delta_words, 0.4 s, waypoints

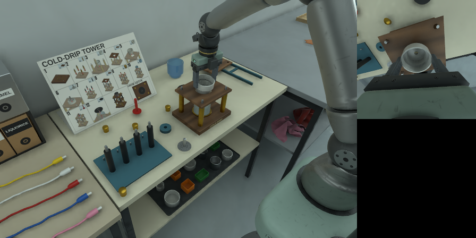R 107 515 805, 0 100 1, 86 0 52, 76. Base. Camera 690, 0 66 75, 100 -1 0

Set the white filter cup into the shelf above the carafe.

R right 2 down 1 near 2 close 10
